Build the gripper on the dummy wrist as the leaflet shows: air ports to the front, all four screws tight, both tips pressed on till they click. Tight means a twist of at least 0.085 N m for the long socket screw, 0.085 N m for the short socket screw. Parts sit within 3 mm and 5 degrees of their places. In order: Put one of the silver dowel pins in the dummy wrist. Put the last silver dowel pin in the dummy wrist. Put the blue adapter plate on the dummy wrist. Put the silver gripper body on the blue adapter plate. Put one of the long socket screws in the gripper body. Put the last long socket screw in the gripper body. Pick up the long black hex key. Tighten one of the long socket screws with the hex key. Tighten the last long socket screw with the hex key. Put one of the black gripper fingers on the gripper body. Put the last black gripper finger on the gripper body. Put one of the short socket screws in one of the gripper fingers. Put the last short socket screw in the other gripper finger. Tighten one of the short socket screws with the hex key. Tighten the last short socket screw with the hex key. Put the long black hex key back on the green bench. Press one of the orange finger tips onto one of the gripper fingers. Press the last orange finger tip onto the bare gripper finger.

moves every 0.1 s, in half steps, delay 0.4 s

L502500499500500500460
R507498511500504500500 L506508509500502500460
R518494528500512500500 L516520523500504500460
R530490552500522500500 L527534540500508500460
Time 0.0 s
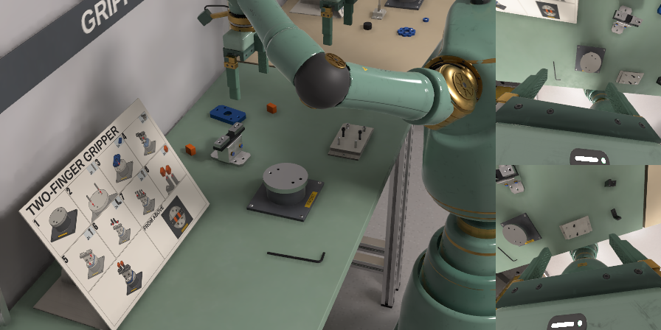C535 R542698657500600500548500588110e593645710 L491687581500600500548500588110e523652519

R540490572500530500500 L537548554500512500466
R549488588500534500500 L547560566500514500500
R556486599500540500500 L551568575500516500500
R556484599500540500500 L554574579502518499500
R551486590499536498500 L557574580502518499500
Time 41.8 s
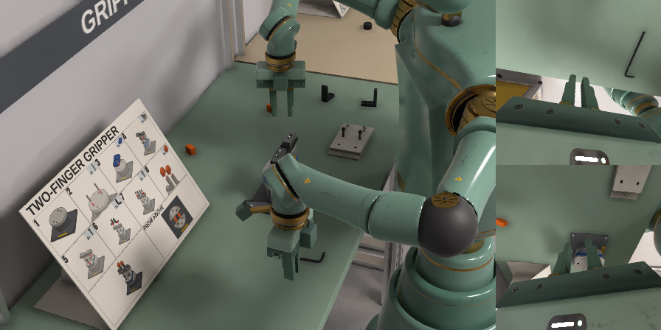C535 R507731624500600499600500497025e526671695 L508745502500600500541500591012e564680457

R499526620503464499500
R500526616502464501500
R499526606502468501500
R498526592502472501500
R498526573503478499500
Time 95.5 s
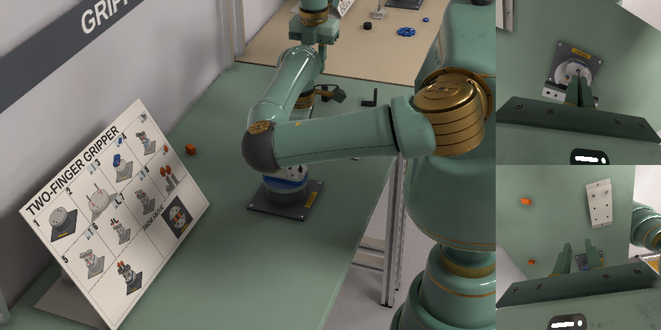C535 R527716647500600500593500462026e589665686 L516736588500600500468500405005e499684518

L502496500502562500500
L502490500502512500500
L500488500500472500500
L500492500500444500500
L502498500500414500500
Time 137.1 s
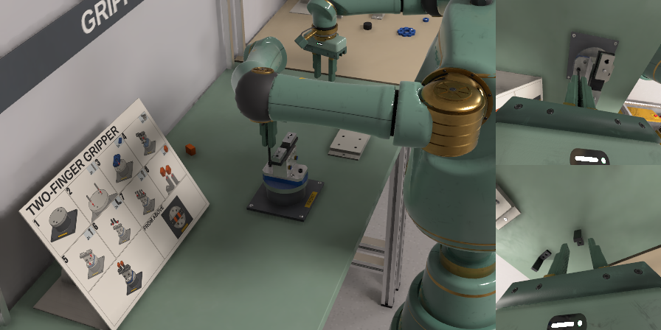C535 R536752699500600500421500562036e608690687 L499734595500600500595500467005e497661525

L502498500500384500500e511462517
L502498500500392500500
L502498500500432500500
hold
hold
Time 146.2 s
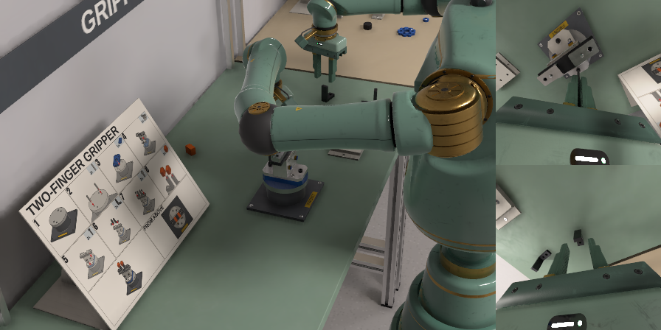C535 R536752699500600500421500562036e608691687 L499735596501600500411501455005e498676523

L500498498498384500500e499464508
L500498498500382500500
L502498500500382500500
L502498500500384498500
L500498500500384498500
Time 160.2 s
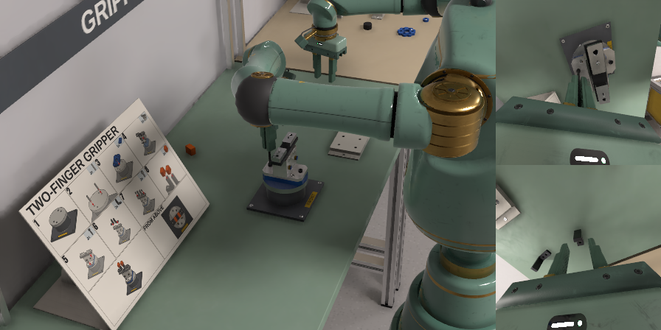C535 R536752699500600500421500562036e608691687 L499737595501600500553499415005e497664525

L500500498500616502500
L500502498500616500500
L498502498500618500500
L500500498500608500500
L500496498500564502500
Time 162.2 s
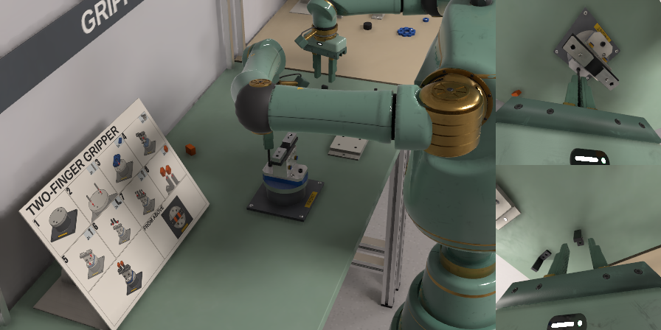C535 R536752699500600500421500562036e608690687 L499735595501600500523500403005e497665524

L502498498500384500500e508460511
L502498500500384500500
L502498500500384500500
L500498500500384498500
L500498500500384498500e513464518
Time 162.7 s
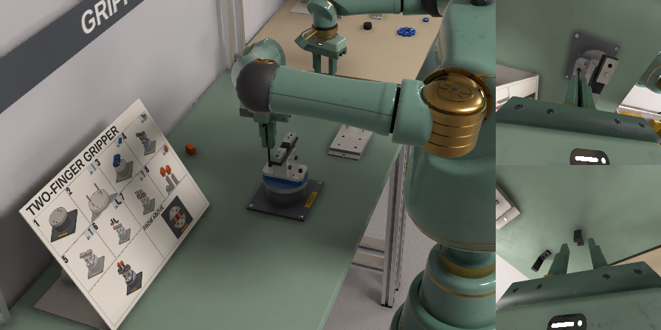C535 R536752699500600500421500562036e608690687 L499735595501600500597499478005e498657526

L500498500500392500500
L502498500500434500500e503492504
L502498498500476500500
hold
hold
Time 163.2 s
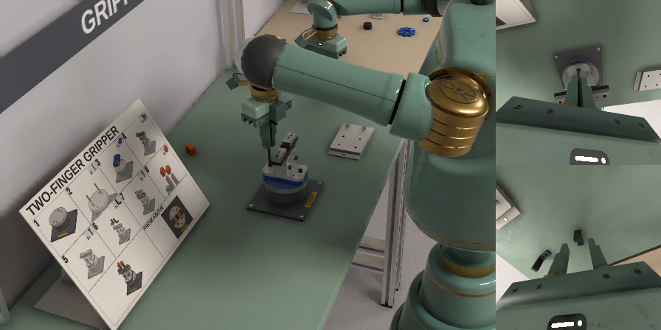C535 R536752699500600500421500562036e608690686 L499735595501600500563499577005e501647531

hold
L502504500
L500510500
L500510500500502500500
L500506498498510502500
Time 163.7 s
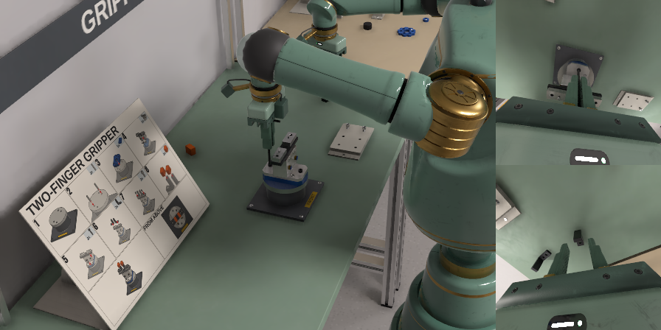C535 R536752699500600500421500562036e608690687 L499735595501600500537500593005e502645531

L500502498498532502500
L500500498500556500500
L500500498500584500500
L500500498500606500500
L500500498500614500500
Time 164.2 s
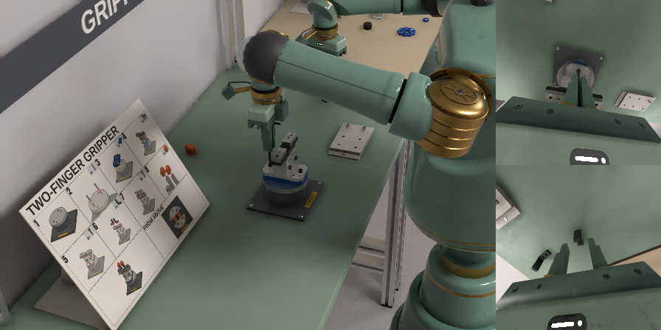C535 R536752699500600500421500562036e608690687 L499737595501600500540500592005e501647532

L500502498500616500500
L500502498500618500500
L500502498500618500500
L500502498498616500500
L500502498498616502500
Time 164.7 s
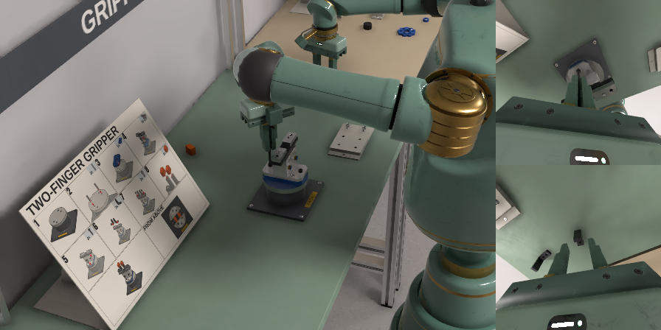C535 R536752699500600500421500562036e608690687 L499737595501600500595499532005e499655528

L500502498500618502500
L498502498500618500500e499524494
L498502498500616500500
L500502498500616502500
L500502498500616502500
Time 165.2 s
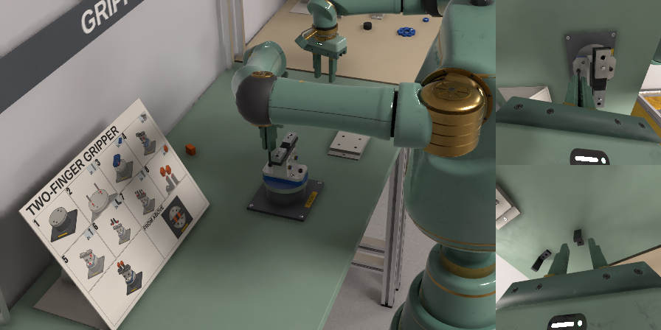C535 R536752699500600500421500562036e608690687 L499737595500600500570500429005e497664525

L498502498498618500500
L498502498498618500500
L500502498500616502500
L500502498500616502500
L498500498500608500500
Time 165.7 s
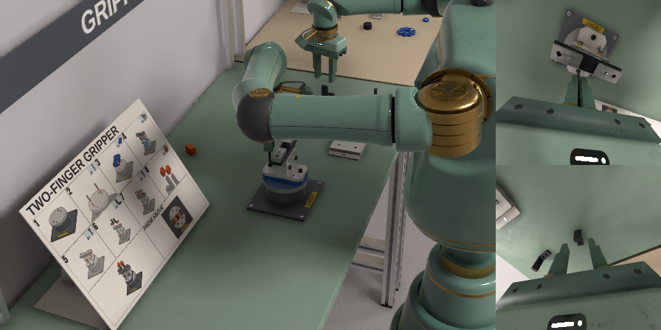C535 R536752699500600500421500562036e608691687 L499737595500600500468501405005e497672523

L498496498500564500500
L498490498500512502500
L500488498498472502500
L500492498498444502500
L502498502500414500500
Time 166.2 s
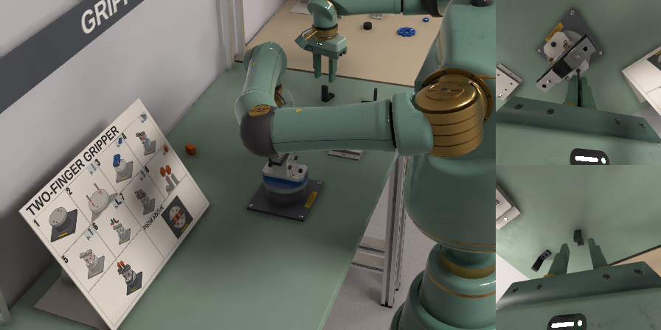C535 R536752699500600500421500562036e608691687 L499737596501600500401501485005e498679523

L502498500502392500500
L502498500502386500500
L500498500500384500500e497464507
L500498500500384500500
L502498500500384500500
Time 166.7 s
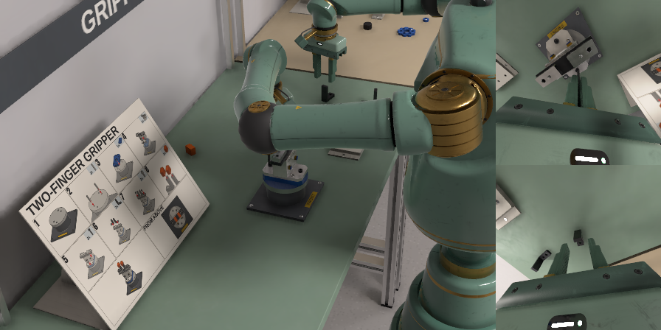C535 R536752699500600500421500562036e608691687 L499735595500600500411500454005e498676523

L502498498500382500500
L500498498500382500500
L500498500500384500500
L502498500500384500500
L502498500500384500500e504466512
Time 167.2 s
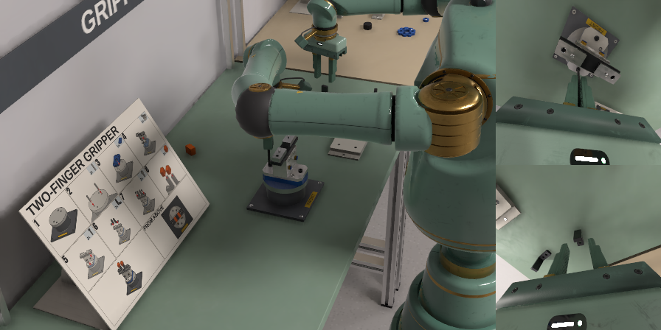C535 R536752699500600500421500562036e608691687 L499735595500600500500500400005e497668524

L502498500500384500500
L500498500502382500500
L500498500502382500500
L502500498500384500500e511460517
L502498498500384500500
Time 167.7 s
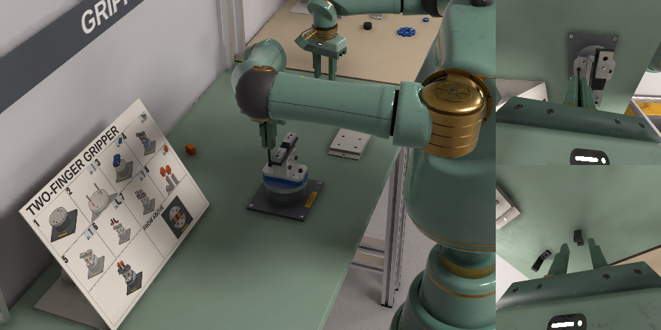C535 R536752699500600500421500562036e608691687 L499735595500600500590500456005e498659526

L502498500500384500500
L502498500500394500500
L500498500500434500500
L500498498500476500500
hold
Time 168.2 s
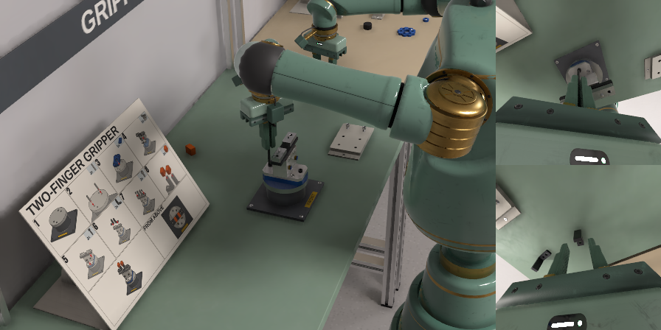C535 R536752699500600500421500562036e608691687 L499735595500600500579500562005e500650529

hold
L502498500500500500500
hold
L500500500
L502504500
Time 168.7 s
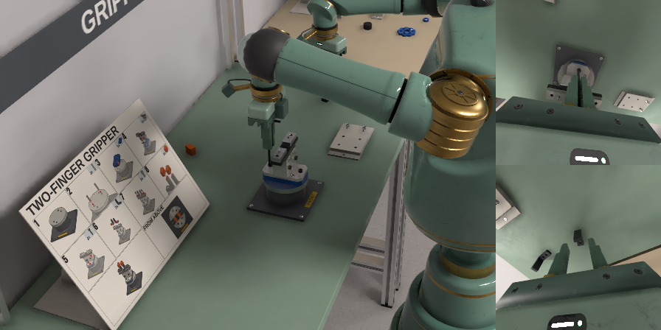C535 R536752699500600500421500562036e608691687 L499735595500600499537500593005e502646532

L502510502500502500500
L502508502502504500500
L502504500502508500500
L502502500502530500500
L500502500500554498500
L500500500500570498500
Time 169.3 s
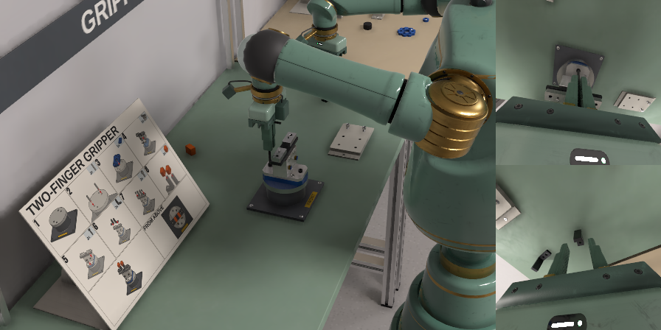C535 R536752699500600500421500562036e608691687 L499737595500600499538500592005e502646532

L502500500502578500500
L502500500502582500500e492522489
L502500500500584500500
L502500500500584500500
L500500500502580500500
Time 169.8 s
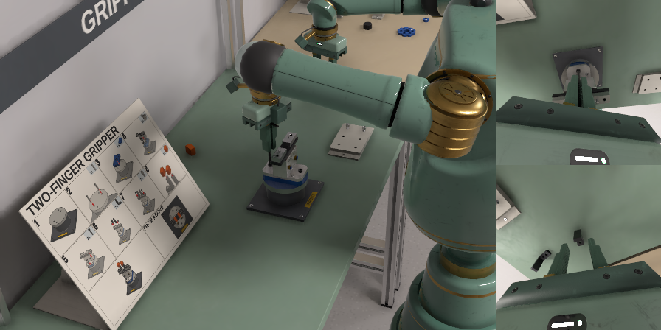C535 R536752699500600500421500562036e608691687 L499737595501600500574500567005e500651530

L500500500502570500500
L500500500500560500500
L502500500500554500500
L502500500502552500500e499508494
L502502500502554500500
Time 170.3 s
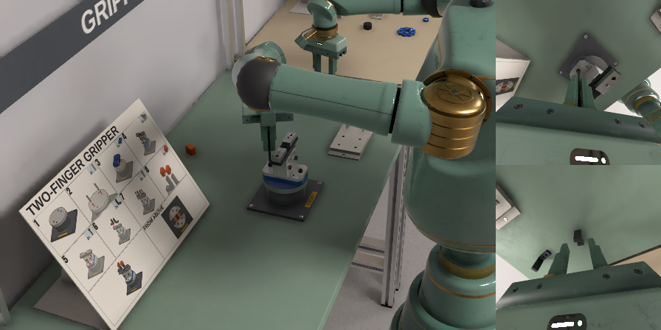C535 R536752699500600500421500562036e608691687 L499737595501600500600499497005e498657527

L502500500500554500500
L502500500500552500500
L500500500500552500500
L500500500502554500500
L502500500502554500500
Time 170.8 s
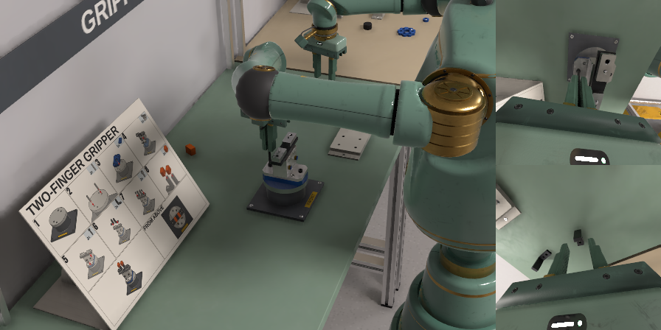C535 R536752699500600500421500562036e608690687 L499737595501600501585500447005e498660526

L502500500500552500500
L500500500500500500500
hold
hold
hold
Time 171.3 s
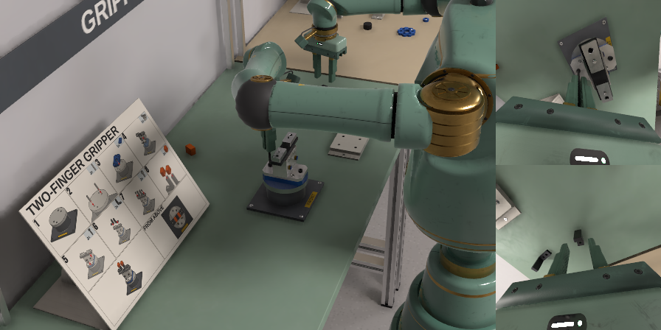C535 R536752699500600500421500562036e608690687 L499737595501600501548500412005e497665525

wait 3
L502502500500504500500
L502502500500514500500
L500502500500522502500
L500502500500516500500
L500502498500506500500
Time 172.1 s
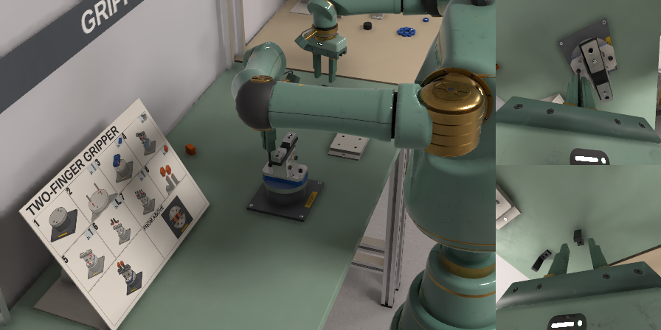C535 R536752699500600500421500562036e608690687 L499737595501600501552500414005e497665525

hold
hold
L500500500500492500500
L500498500500484500500
L500486500500486500500
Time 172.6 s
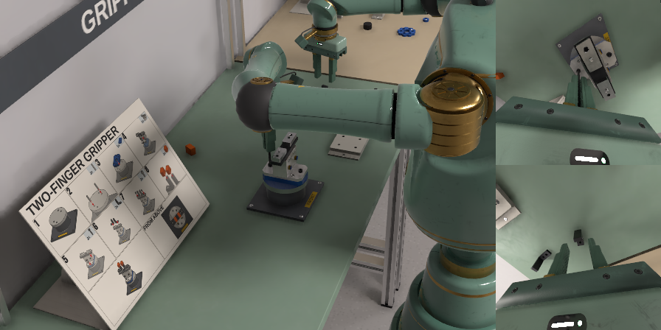C535 R536752699500600500421500562036e608690687 L499737595500600500542500409005e497666524

L499472496500492500500
L492464475
L482464450500500500500
L470476424500502500500
L461488403500504500500
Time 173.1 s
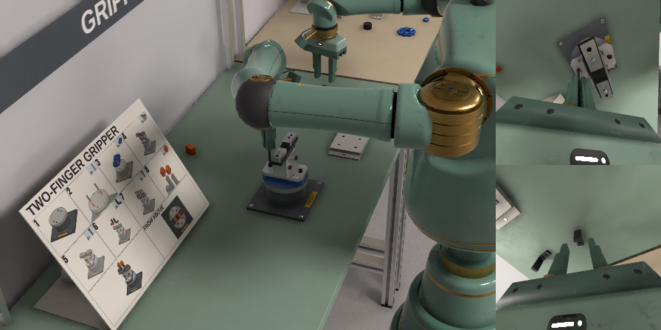C535 R536752699500600500421500562036e608690687 L499735595500600500550500413005e497665525

L459494393498506500500
L459494391498506500500
L459494391
L456496389498504498500
L457496391498506498500
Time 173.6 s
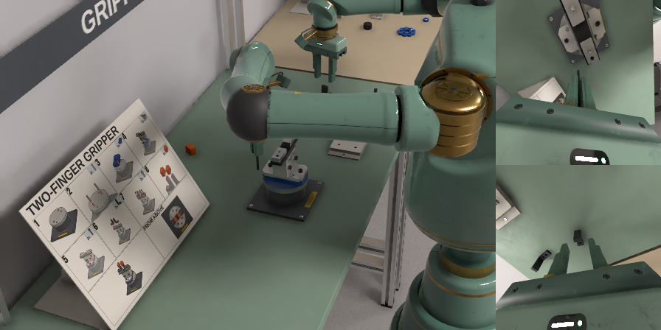C535 R536752699500600500421500562036e608690687 L491729577500600501548501413005e494660508

L459496395498506500500e527498413
L463498405498504500500e527498427
L467500416498504500500e527502437
L473506431
L479512447
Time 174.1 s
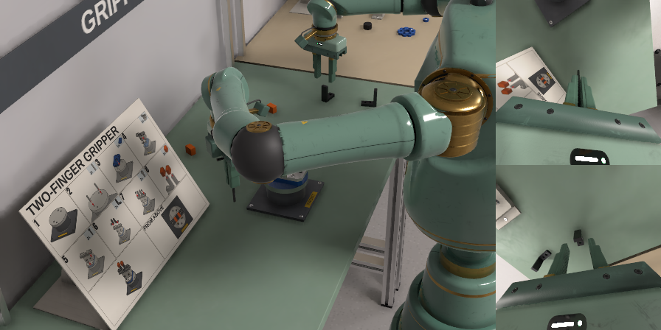C535 R536752699500600500421500562036e608690687 L479727548500600501544501410005e497661481

L489516467500502500500
L496516485
L497510494
hold
hold
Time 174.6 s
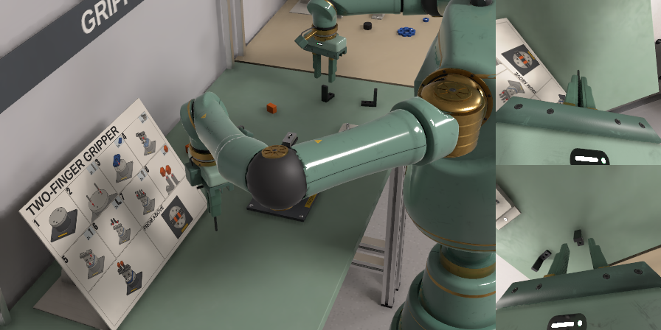C535 R536752699500600500421500562036e608690687 L471729529500600500542500409005e503662465

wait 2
R500516498
R499534496500502500500
R499542496
R500540500
R502534500502500500500
